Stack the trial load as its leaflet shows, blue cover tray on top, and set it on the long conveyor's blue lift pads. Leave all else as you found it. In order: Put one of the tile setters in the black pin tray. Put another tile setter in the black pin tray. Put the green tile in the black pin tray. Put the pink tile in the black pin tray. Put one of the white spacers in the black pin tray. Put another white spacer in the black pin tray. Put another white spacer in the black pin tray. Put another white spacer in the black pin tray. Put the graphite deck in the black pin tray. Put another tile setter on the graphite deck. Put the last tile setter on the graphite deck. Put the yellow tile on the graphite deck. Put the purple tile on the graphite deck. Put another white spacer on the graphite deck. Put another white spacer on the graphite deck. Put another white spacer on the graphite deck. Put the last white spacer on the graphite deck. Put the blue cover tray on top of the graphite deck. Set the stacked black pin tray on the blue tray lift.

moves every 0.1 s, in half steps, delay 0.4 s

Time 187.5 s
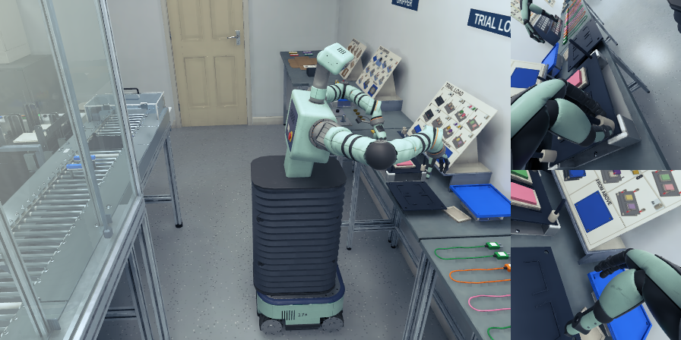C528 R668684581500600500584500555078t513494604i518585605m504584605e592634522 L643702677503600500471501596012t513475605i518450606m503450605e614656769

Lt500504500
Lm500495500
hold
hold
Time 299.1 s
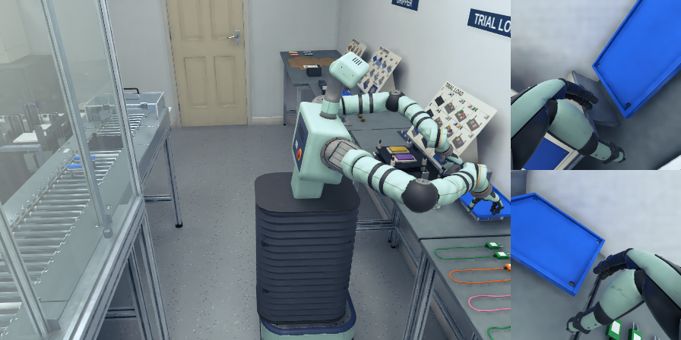C528 R695697535497597525600503498070t513498605i518580606m503581605e611647482 L693696595498599517400499491070t513502604i517420605m503419605e646637656

L497496503
hold
R499498502 L499498502
R499504502 L497504500
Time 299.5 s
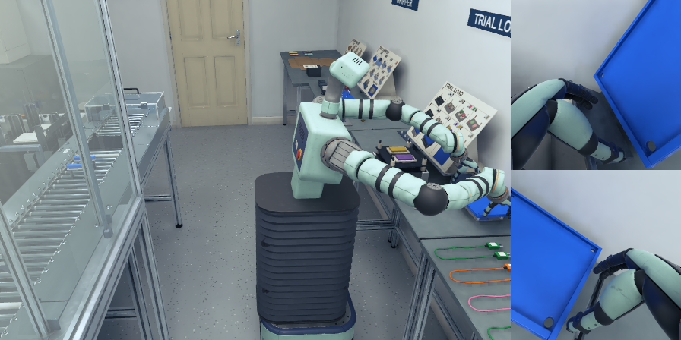C528 R708702536498597525600502497070t513498605i518580606m503581605e620653488 L706700596498599517400500491070t513502604i517420605m503419605e645644651

R497512500 L497512500
R497518500 L497518500498500499500
R497520503 L497520497
R496512510e508504507 L497514495
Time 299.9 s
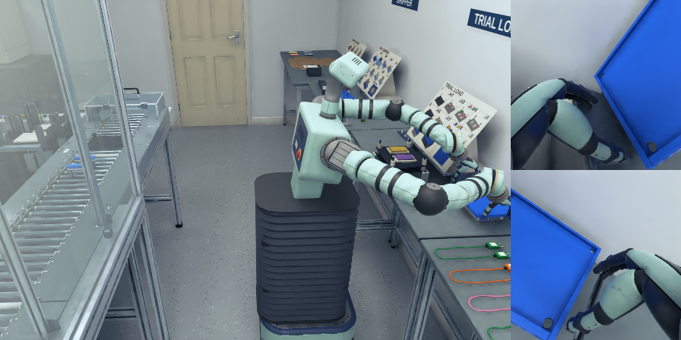C528 R708702536499597525600502497070t513498605i518580606m503581605e620653488 L706700596499599516400501491070t513502604i517420605m503419605e645644651

R498504514500502500500 L496506489500498500500
R497498516 L496498486
R497496516500502500500 L496498486i501500500
R498496514500502500500t503500500 L496498489498500499500
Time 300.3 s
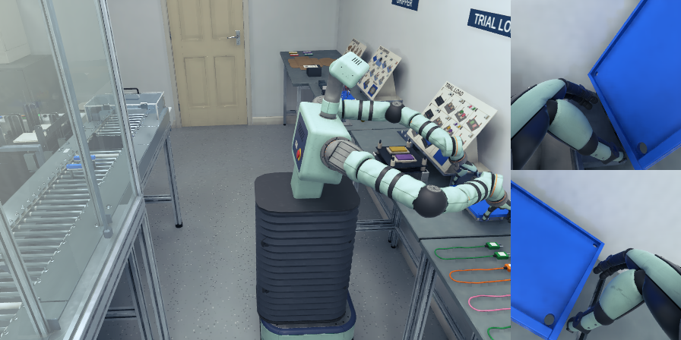C528 R708706536499597525600502497070t513498605i518580606m503581605e620655488 L706704595500599516400501491070t513502604i517420605m503419605e645647650

R497496513t505500500i502500500 Lt506500500
R495492512t507500500 L492492493500500500500t508500501
R491486511t509500501 L488486492t509500501
R477476512t510499501i505499500 L474476493t510501501
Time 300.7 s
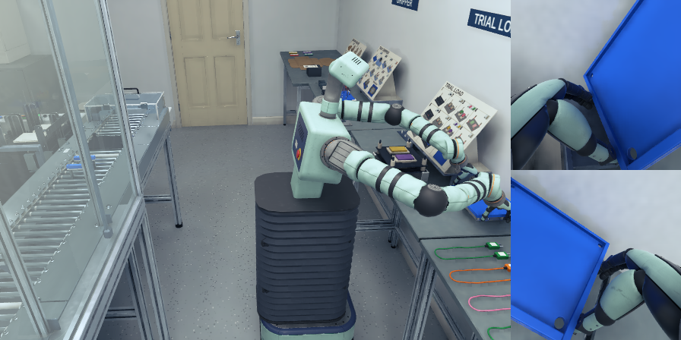C528 R708707538499597524600502496070t508498604i515581605m503581605e621655489 L706705593499599516401501490070t508502604i515419605m503419605e644648647

R461466511t511499501 L458466493t512501501i504500501
R443458511t512499501i506499501 L440458493t513501500
R428452509t514499500i505499501 L426452494t514501500i505501501
R418452509i505499501 L417452492t510501500m500501500
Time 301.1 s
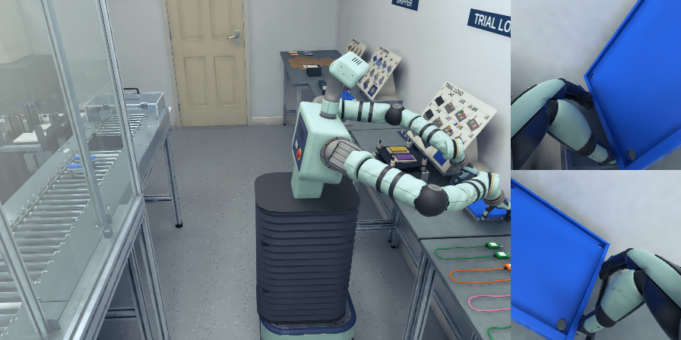C528 R707706538499597524600502495069t507499604i514581605m503581605e621654489 L706705593500599516401502489069t507501604i515419605m503419605e644647647

R413452512t515499500i505499501 L411452489t506495501i503505501m500502500
R412454513t515499500i506499500 L409454492t505489502i502508501m500504500
R413456515t516499500 L410456496t505491502i502507501m500503500
R422460525t516499500i506499500 L421460506t506495501i503505500m500501500
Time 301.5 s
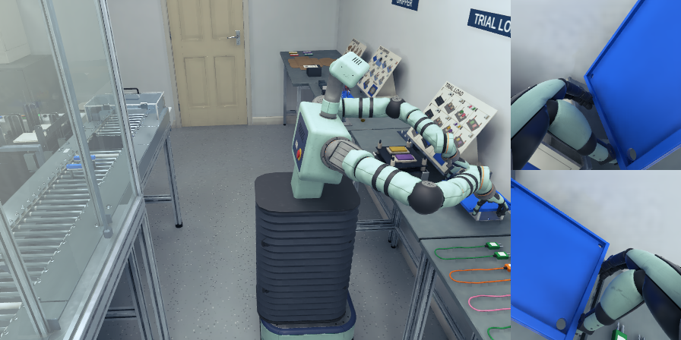C528 R696699537500597524600501495070t508499604i516581605m503581605e613647483 L695697592501599516401502490070t508502604i515419605m503419605e645640653

R433466540t516500500i506500500 L432464520t507499500i503503500m500499500
R449474559 L446472541t508501500i504502500
R462482578 L460482558m500498500
R474488594t515501500 L475490574t508502501i504501501
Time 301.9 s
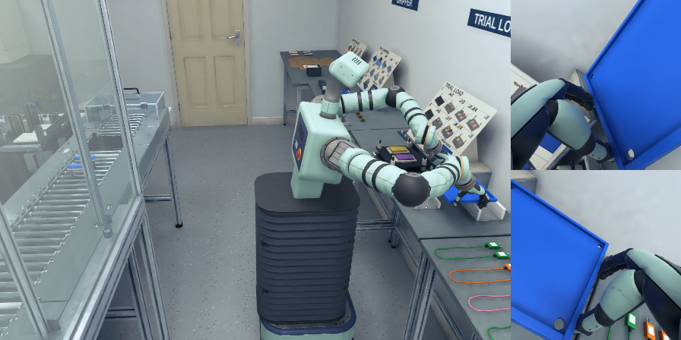C528 R678690537500597524600501495070t510498604i517580605m503581605e599637478 L676688592501599515401503490064t506497605i514420605m503422605e644629656

R482494603 L482492585
R486496607e601534548 L484494589t508502501
R485496609t515501500i505501500e604524561 L484494589
R483496607e601524572 L486494589t509502501
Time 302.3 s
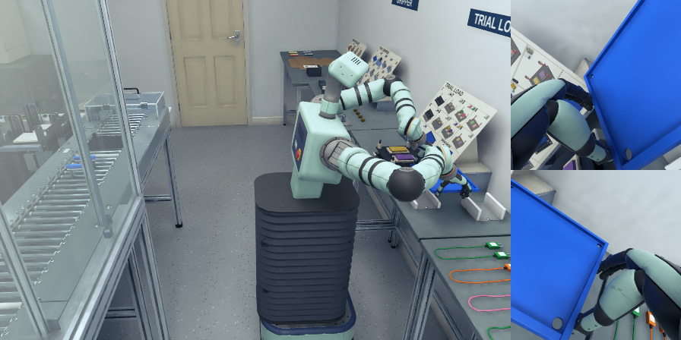C528 R666685547500597524600501495070t512497604i518580605m503581605e598634478 L665683602501599515401502489065t504498604i513419605m503421605e642620665

R483496607t516502500i504501500e596518581 L486494589
R483496607 L484496589
R485494609 L484496589
R486496607 L485496588t509499501i505503501
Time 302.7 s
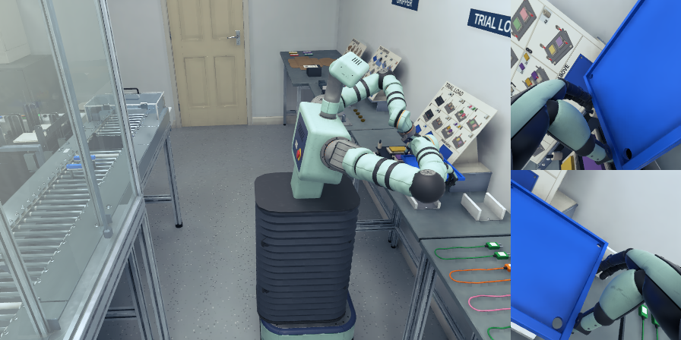C528 R664685567499597524600502495070t512497604i518580605m503581605e617641487 L662683622500599515401502489066t504498604i513418605m503420605e639619685

R485496606t516501499 L486496589t509497501i505505501m501501500
R485496606 L486496589t509496501
R485496606 L486496586t509498501
R486498599 L486498580t509500501i505503501
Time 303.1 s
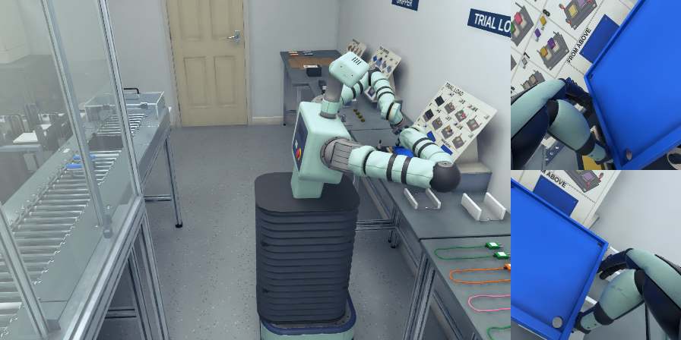C528 R661685589499597524600502495070t512498605i518581605m503581605e636643504 L660683644500599515401502489067t504499604i513419605m503420605e629621707

R486500589 L485500572t509502501m500499500
R488502575i504501500 L488502556i505502501
R491502556e508512560 L491504537t509503501
R494504534t515501500 L493502518
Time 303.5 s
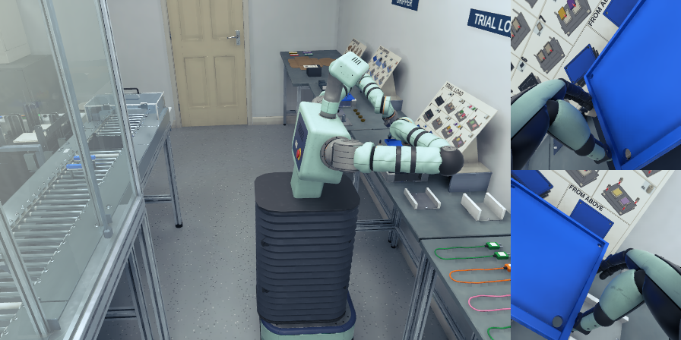C528 R659685610499597524600502495070t513498604i518581605m503581605e647641527 L658684665500599515401502489064t503497604i513419605m503421605e612624725

R496504520 L496502502i505502501
Ri503500500 L495500493t510501501i505503501
R498496509 Lt510498501i505504501m501501500
Lt510496501i504506501
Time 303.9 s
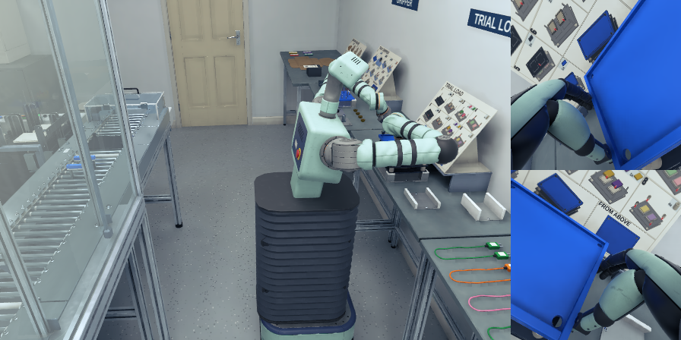C528 R657687625499597524600502495070t513498604i518581605m503581605e650641542 L656685680500599515401501489066t503498604i513418605m503420605e596626734

hold
Lt509500501i505504501
R498496506 L496496486t509502501i505502501
R497498503 L495498485t509503501m500499500
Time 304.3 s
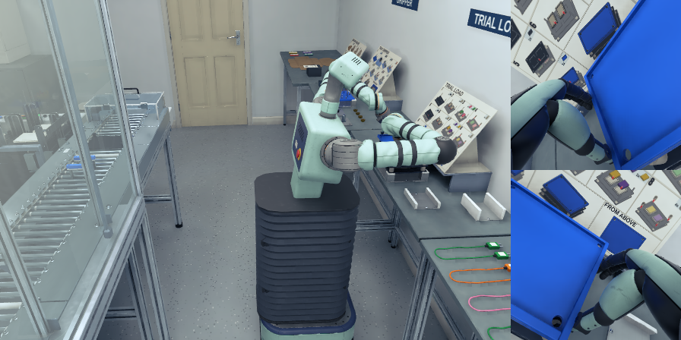C528 R657688627499597524600502496070t513498604i518581605m503581605e650642544 L656686682500599516401501489066t503498604i513418605m503420605e594626735

R496500502501500498500 L493500483501500498500
R497502500 L494500482t510503501e521516497
R499506502503500497500 L496504480501502498500i505502501e522546506
R499508504 L495506485500500497500e518570510
R498510506t515502500 L494510489t510501501e515562507
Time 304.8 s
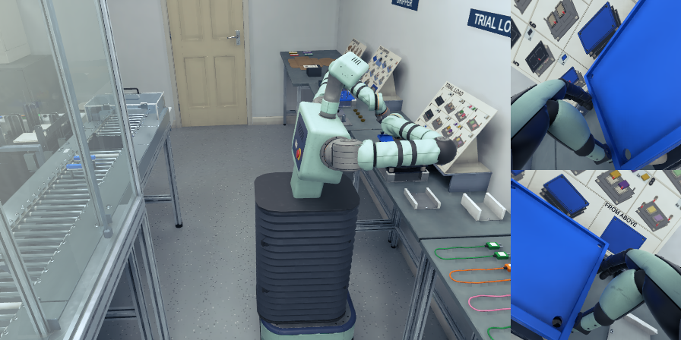C528 R657688627499597524600502496070t513498604i517580605m503581605e650642544 L655687682500599516401501489066t503498604i513418605m503421605e594627735

R496510507i505501500 L494512489t510498501i505505501m501501500e510540501
R496510505 L495512488t510497501
R496510505 L495510488
R498508506 L495506488t509500501
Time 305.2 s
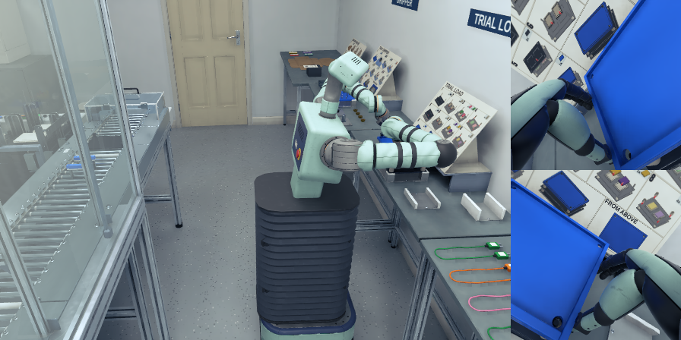C528 R657690626501597525600500497070t513498604i517580605m503581605e650644543 L655688681501599517401503488067t503499604i513418605m503420605e596635736

R499504507 L496504489t509502501i504503501
Ri504500500
Lt509502501i504502501m500499500
Lt510502501
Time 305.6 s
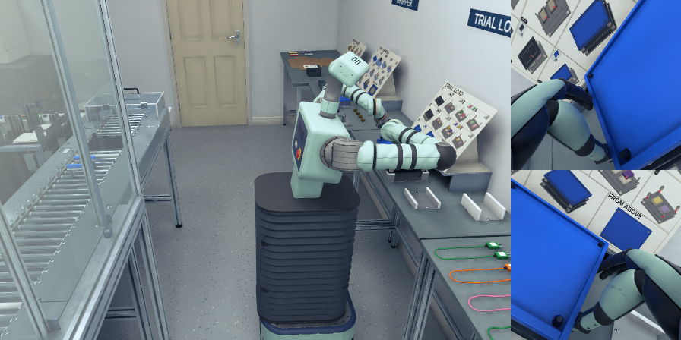C528 R657694626501597525600500497070t513498605i518581605m503581605e650647543 L655692681501599517401503487064t503497604i513419605m503421605e597640737

Lt510503501
R498496506t516498500i504503500m500502500 Lt509503501i503502500
R496496502t516492498i505506500m500508500 L497498492t509505500i504500500m500497500
R497494497t516490497i505508499m500508500 L495496496t508509500i504496500m500493500
R498490490t515490496i504509498 L496492505t508511499i504495500m500491500
R498482485t512490495i503509496 L496486510t508511499i502496500
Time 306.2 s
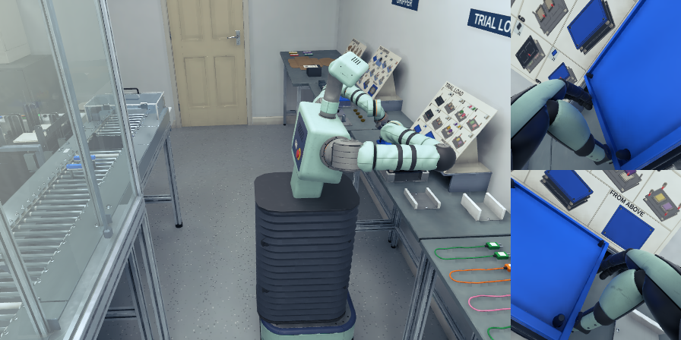C528 R657695626500597525600500497070t513498604i518581605m503581605e650648543 L655693681501599517401503487067t503498604i513418605m503420605e597640737

R496464483500500500500i499505498 L494472510t510510498i503494499
R495448485497498500500t504494497i496501500 L493458508500504500500t509508498
R496444478491488498500t501498498i496499500 L494452498496516502500t507506498i502498499
R498450466484476497500t493502502 L496456489490528502500t501501500
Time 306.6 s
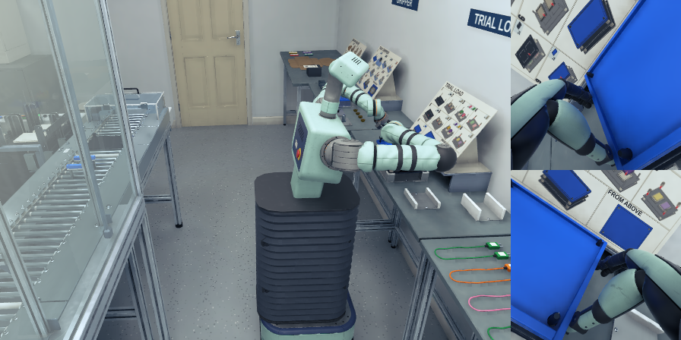C528 R657694624501597525600500497080t518493604i522587605m503588605e650647541 L655693682501599516401503488075t505503604i515416605m503414605e595640737

R496464446474460496500t489503503 L497468479486542504500t498498501
R496476428470446495500t489503503 L495478472483556507500
R494480413476438495500e469528399 L495480466485562505500t498498501
R492480403484436494500t496502501 L495482464487564502500
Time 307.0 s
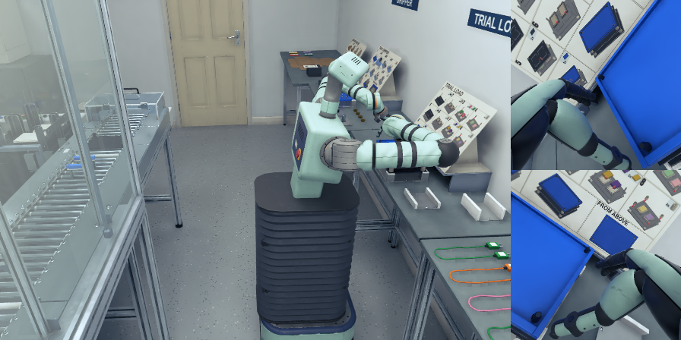C528 R657685621500597523600499501080t526485600i519590604m503589605e649640537 L654685683501599515400502494081t516513602i518410604m503411605e590634738

R490482396491434492500t498501500 L492482461493566499500t499499500
R490480393495432488500 L490482460498566496500
R488480394494434479500 L490482460501566490500
R489482397492436472500 L490482460500564484500
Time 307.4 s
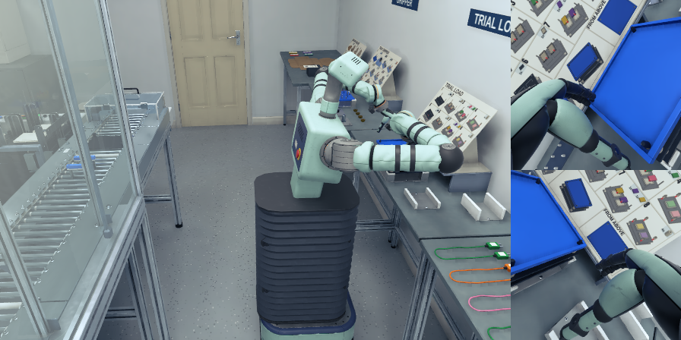C528 R656679606500600504592499539080t515488603i518589604m503589605e644641520 L654680678501600504405499532081t514511603i518411604m503411605e582629738

R488484404489440470500 L487484463503562479500
R490486414489448470500e388486437 L488486465505560473500
R493490438493462475500e415486461 L489486467505556470500
R494492461495476485500 L491488471505550473500
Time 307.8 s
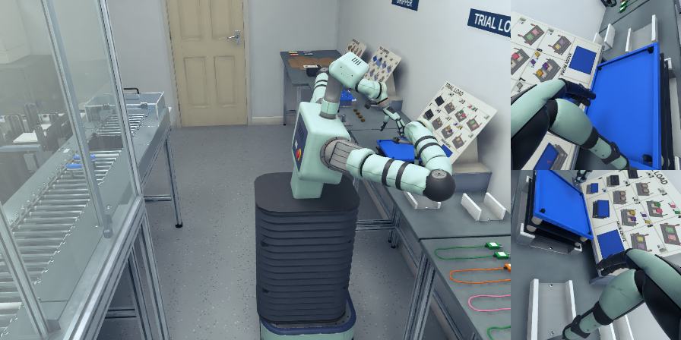C528 R654675583510599500561494579080t513490603i518589604m503589605e625647492 L652677669505600500433503574081t513511603i518411604m503411605e583630738

R499496480495488493500 L494492479504536480500
R500498494 L495494488502522486500
L497496495501512493500
hold
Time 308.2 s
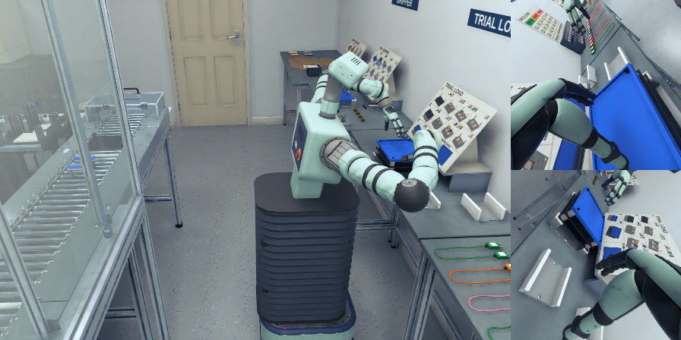C528 R653673565532595502524490596080t513489603i518589604m503589605e601643478 L651674661524597497473509596081t513510603i518411604m503411605e587633738

hold
hold
hold
L497498500
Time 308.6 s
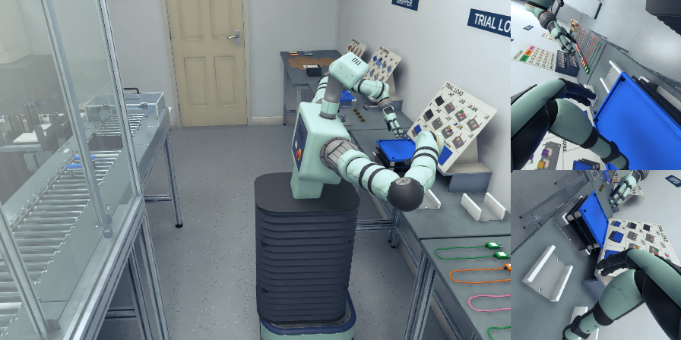C528 R653672562535594502519491598080t513489603i518589604m503589605e598642477 L650673657534594494494509599081t513510603i518411604m503411605e589635738

R498498499
R497498497
hold
hold
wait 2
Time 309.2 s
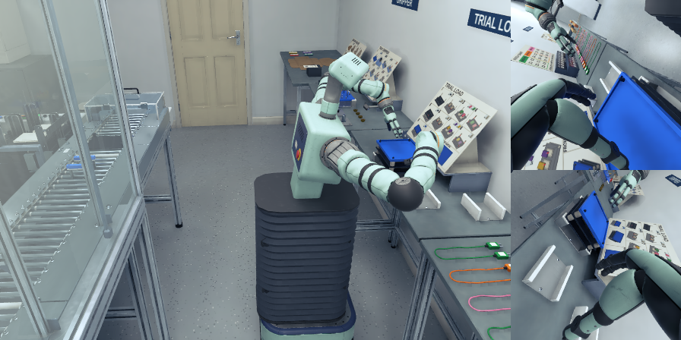C528 R653672562535594501519491598080t513489603i518589604m503589605e598642477 L650673657534594493494509599081t513510603i518411604m503411605e589635738

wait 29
R498496499 L497496500
R497488497e497492500 L497488500e500492500
R496476499501500498500e497482500 L496474499e500486500
R494462500e499474502 L494464500501500498500e502484501
R494454500e500466503 L494456500e503480500
R496448499e500460503 L497446500e504474498
R497446500e502462504 L499446502e503472500
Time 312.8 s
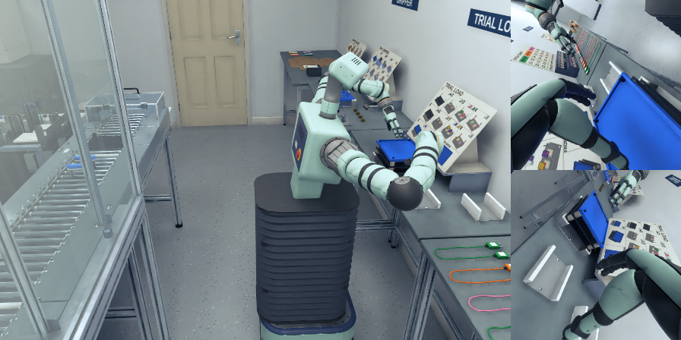C528 R653672562535594501519491598080t513489603i518589604m503589605e597641477 L650672657534594493494509599081t513510603i518411604m503411605e589634738

R500450500e502464504 L500450500e501472498
R500462500e500470503 L500462500e501474498
R498464499e500470503 L498464499e500474500
R498464499e499470502 L497464500e500476500
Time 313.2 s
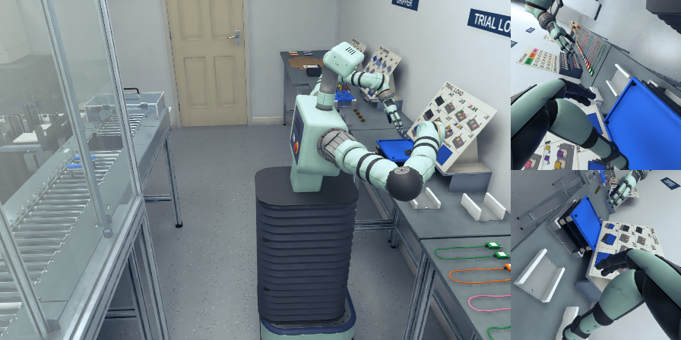C528 R652662562536593502519491598080t513489603i518589604m503589605e596633477 L650662657535594494494509599081t513510603i518411604m503411605e589629738

R497466500e500474503 L497466500e500478500
R497464500e500472503 L498466499e500478497
R497468500e499472504 L497468500e500478497
R500464500e500468503 L499462502e498472499
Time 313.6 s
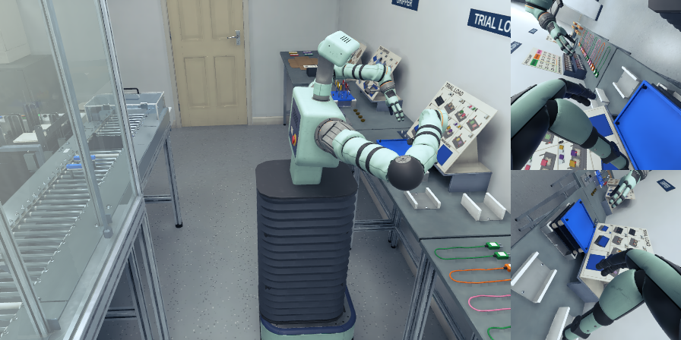C528 R653653562535593502519491598080t513489603i518589604m503589605e595625478 L650653657534594494494509599081t513510603i518411604m503411605e589623737

R498460499e500464503 L500460500e498468496
R497458500e500462503 L498460499e500468497
R497458500e500462503 L497458500e500470497
R500464500e500468503 L497464500e500474497
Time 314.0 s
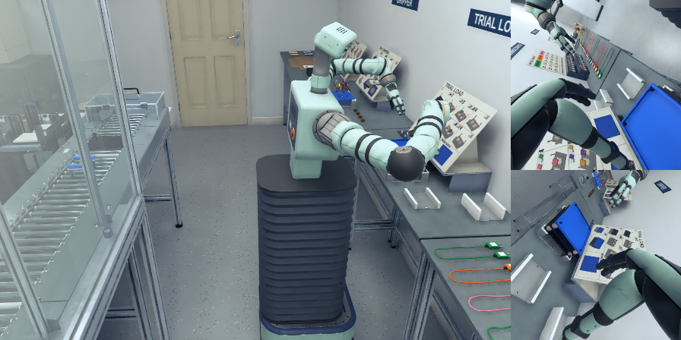C528 R653646562535593502519491598080t513489603i518589604m503589605e595618478 L650646657534594494494508599081t513510603i518411604m503411605e589617737

R500466500e500468503 L500466500e500472497
R497472500e499466502 L500470500e500472497
R497484500e500478500 L497484500e498486499
L497494500
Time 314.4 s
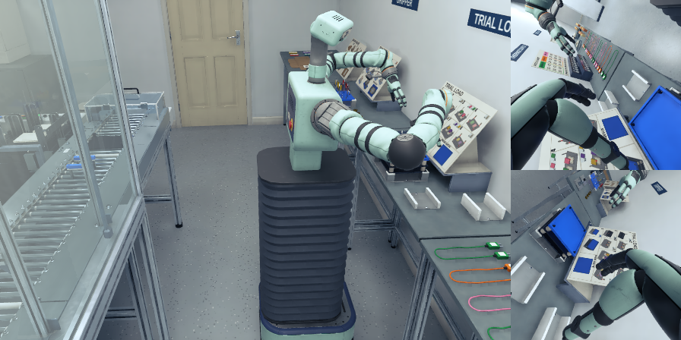C528 R653637562535593502519491598080t513489603i518589604m503589605e595610479 L650637657534594494494509599081t513510603i518411604m503411605e588610736

hold
L498496499499500502500
hold
hold
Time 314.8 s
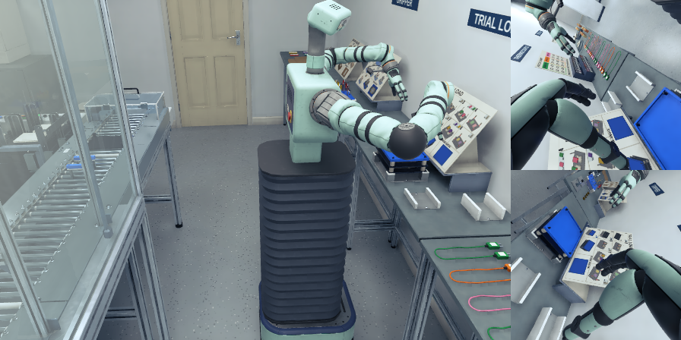C528 R653632562535593502519491598080t513489603i518589604m503589605e594603479 L650632657534594494494509599081t513510603i518411604m503411605e588605736

hold
hold
hold
B499503498
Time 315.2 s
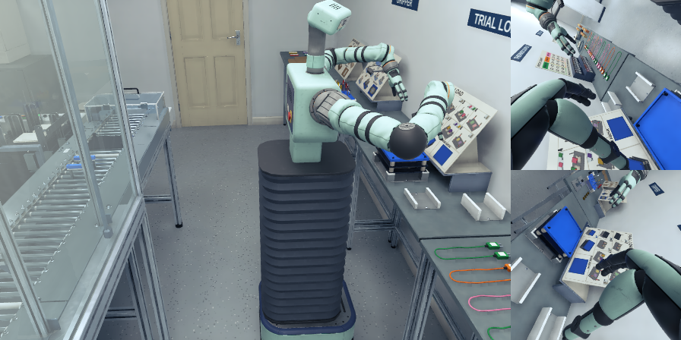C528 R653632562535594502519491598080t513489603i518589604m503589605e594603479 L650632657534594493494509599081t513510603i518411604m503411605e589605736

B496509494
R497496503499500502500 B493516490
B490523486
R492492512 B487530481
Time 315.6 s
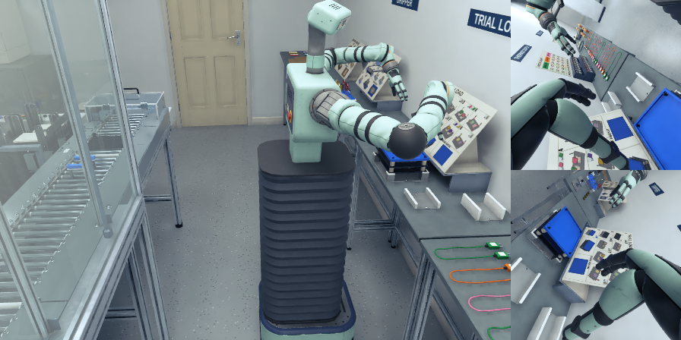C528 R653632562535593502519491598080t513489603i518589604m503589605e594603479 L650632657534594493494509599081t513510603i518411604m503411605e588605736

B484537477
B482543474
B480548470
B478553467
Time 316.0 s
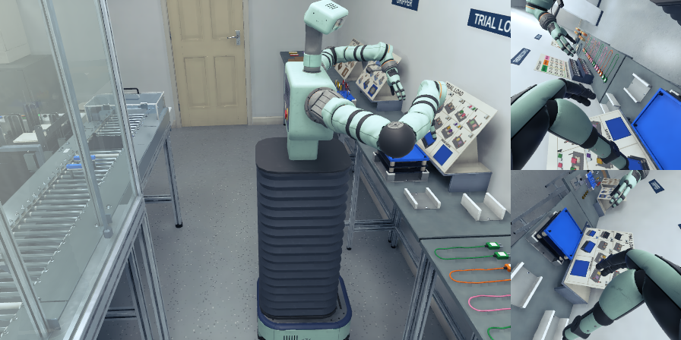C528 R648632565535594501523491597080t513489603i518589604m503589605e588603485 L649632661533594493498509600081t513510603i518411604m503411605e589605741

B476557465
B475560463
B475563461
B475564460
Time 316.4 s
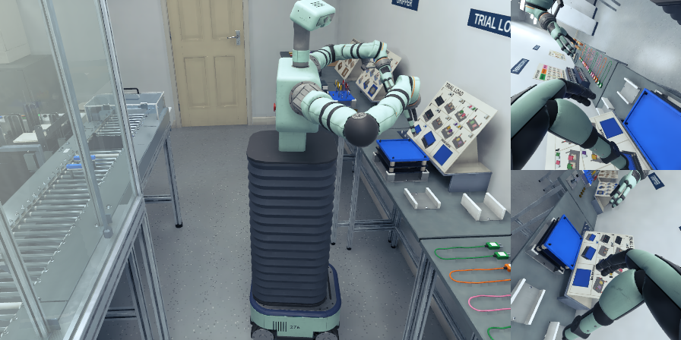C528 R635632578535594497531491595080t513489603i518589604m503589605e570603500 L644631672533594490506509599081t513510603i518411604m503411605e592605756

B474565460
B474565461
B474563461
B475560462
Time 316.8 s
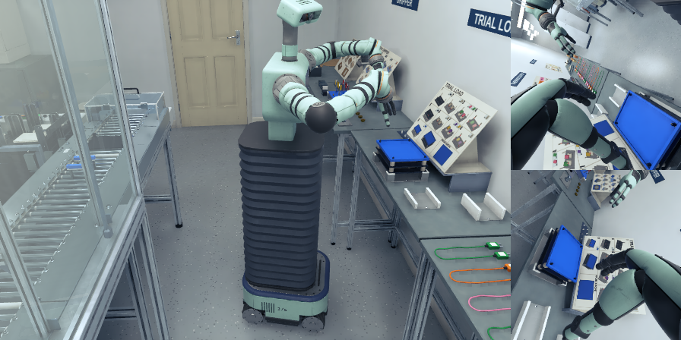C528 R620631595534594493542491590080t513489603i518589604m503589605e547603525 L639631688531594486518509598081t513510603i518411604m503411605e597605777

B476558464
B478554467
B480550469
B481545472
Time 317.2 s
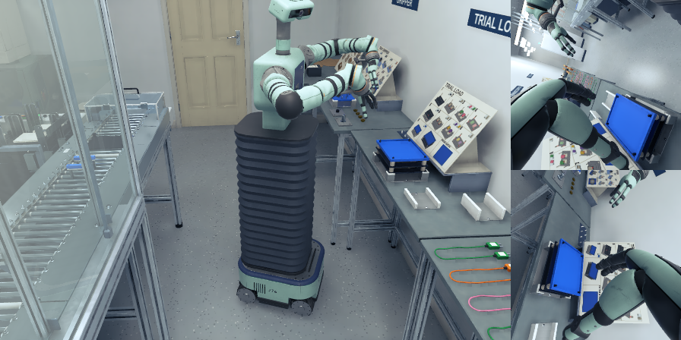C528 R607631616533594489552491585080t513489603i518589604m503589605e525603555 L638632706529594482530509595081t513510603i518411604m503411605e607605799

B483539476
B487532480
B490525485
B492518489
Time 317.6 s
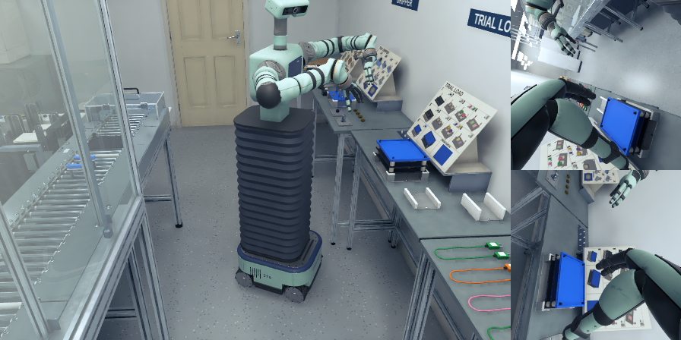C528 R597631634532594486561491579080t513489603i518589604m503589605e510603582 L637632720527594479539509592081t513510603i518411604m503411605e616605816

B495511493
hold
hold
hold
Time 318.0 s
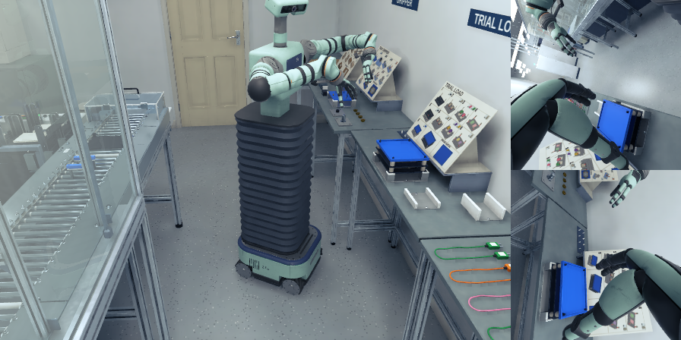C528 R593631645531594484565492576080t513489603i518589604m503589605e502603600 L638632729526594477544509589081t513510603i518411604m503411605e623605826

hold
hold
hold
hold
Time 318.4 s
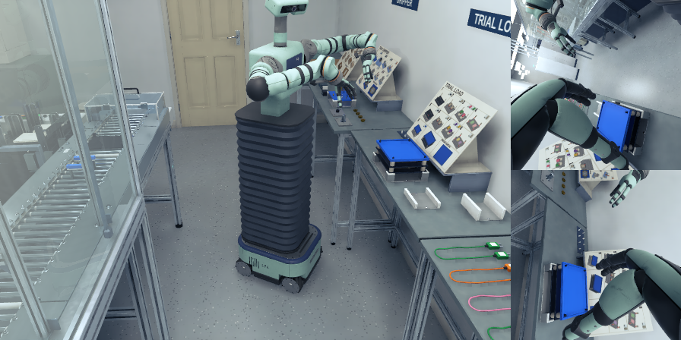C528 R593632645531594484566491575080t513489603i518589604m503589605e500603603 L638632729526594477545509589081t513510603i518411604m503411605e624605828

hold
hold
hold
hold
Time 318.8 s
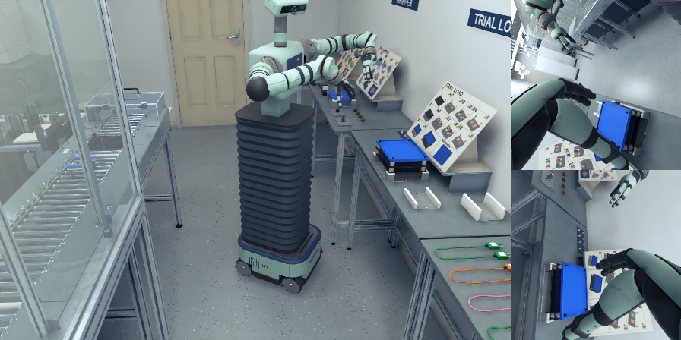C528 R592631645531594484566491575080t513489603i518589604m503589605e500603603 L638631729526594477545509589081t513510603i518411604m503411605e624605828

hold
hold
hold
hold
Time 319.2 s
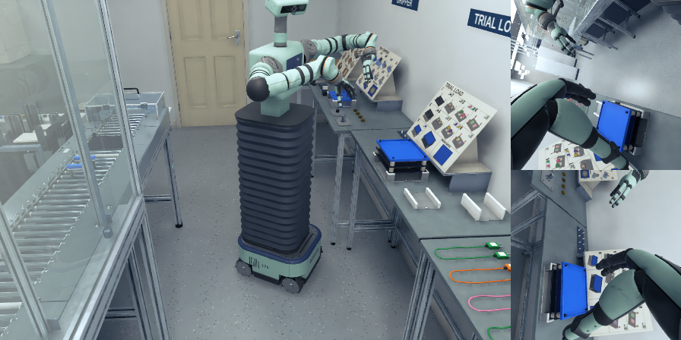C528 R593632645531594484566491575080t513489603i518589604m503589605e500603603 L638632729526594477545509589081t513510603i518411604m503411605e624605828

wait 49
L501506496500508494500
R499500502498498499500 L505518488499518486500
R504508501493492496500 L511536478497532473500
R513522501487484494500 L516550469496544465500
